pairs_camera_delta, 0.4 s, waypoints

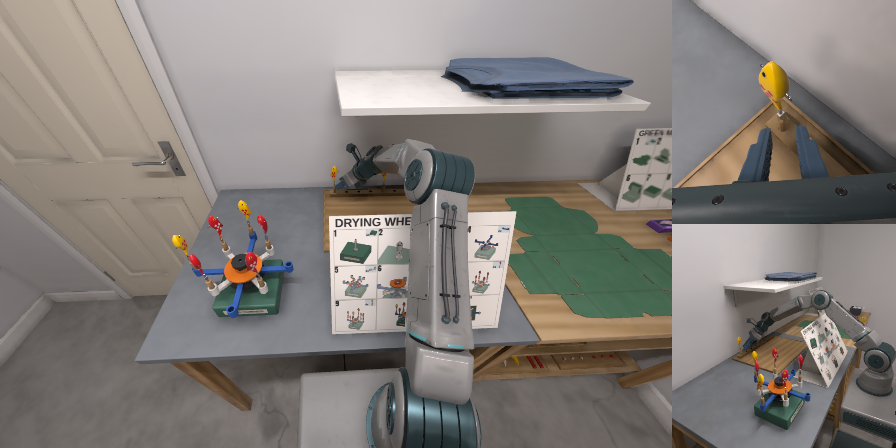R 20 -155 945, -52 22 82, 63 -54 55, 24. Base. Camera 616, 0 -72 -69

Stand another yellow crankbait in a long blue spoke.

position x=-21 y=+9 z=+30 | base forward=+0 left=+0 turn_left=+0.0
